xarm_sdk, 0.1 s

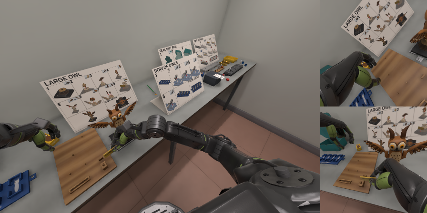R 391 60 98, -21 67 -71, 96 27 -3, 0, tips 15 39 124, 16 53 126, 6 45 64, -10 42 57, -22 41 52. L 466 263 153, 0 -1 -100, -100 0 0, 41, tips 15 -19 124, 24 -75 125, 6 -75 125, -10 -41 66, -22 -39 59. Base. Camera 99 -29 551, 68 -27 -68, -37 -93 0
right.set_servo_cartesian([391.4, 59.8, 98.2, -177.6, -44.5, 103.7])
right.set_gripper_position(0)
right.move_thumb(15.0, 38.7, 124.3)
right.move_index(16.3, 53.4, 126.0)
right.move_middle(6.3, 44.8, 63.8)
right.move_ring(-10.1, 41.6, 57.2)
right.move_little(-21.7, 41.4, 51.6)
left.set_servo_cartesian([465.8, 263.3, 152.9, 180.0, -0.4, -89.8])
left.set_gripper_position(365)
left.move_thumb(15.0, -18.7, 124.3)
left.move_index(23.7, -74.9, 125.1)
left.move_middle(6.0, -75.0, 124.9)
left.move_ring(-9.9, -40.5, 65.7)
left.move_little(-21.6, -39.1, 59.3)
base.move(0.0, 0.0, 0.0)

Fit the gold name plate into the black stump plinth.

right.set_servo_cartesian([416.7, 14.3, 92.4, -177.4, -45.1, 103.6])
right.move_thumb(16.9, 45.6, 122.5)
right.move_index(17.3, 46.0, 123.8)
right.move_middle(6.3, 44.7, 64.9)
right.move_ring(-10.5, 42.8, 56.9)
right.move_little(-21.6, 40.7, 52.8)
left.set_servo_cartesian([466.0, 263.1, 152.8, 179.9, -0.3, -89.8])
left.set_gripper_position(369)
left.move_thumb(14.7, -18.3, 124.3)
left.move_index(23.7, -74.2, 125.1)
left.move_middle(6.0, -74.3, 124.9)
left.move_ring(-9.9, -40.6, 65.7)
left.move_little(-21.4, -39.2, 59.3)
